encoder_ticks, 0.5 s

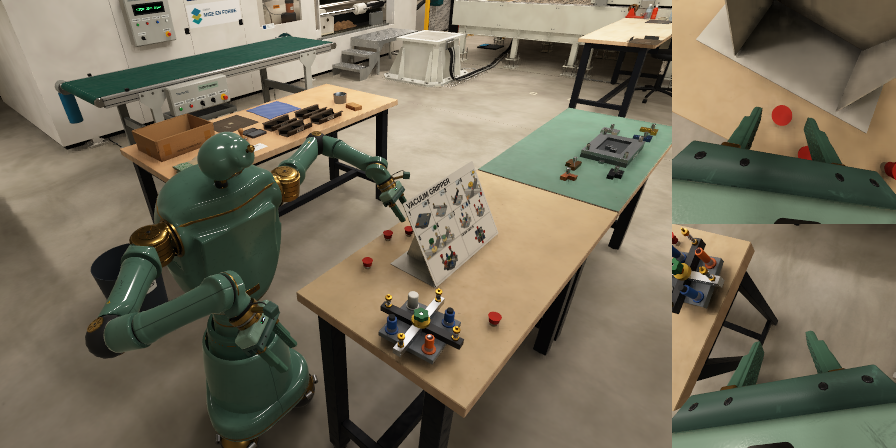R joints 94 48 -63 103 -131 95 -8, 600 -198 196, 48 30 -82, 53 -85 0, 60. L joints 91 121 -88 120 -115 57 5, 357 590 92, 56 16 -82, 27 -96 0, 60. Torso joints 258. Base. Camera 1145 -553 953, -60 59 -55, 72 69 -5
3117,2597,1326,3216,559,3128,1952,60,3088,3424,1049,3415,735,2692,2102,60,258,0,0,2048

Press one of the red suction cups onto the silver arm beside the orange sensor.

3119,2597,1327,3217,559,3130,1952,60,3091,3362,941,3367,681,2587,2184,60,257,0,0,2048
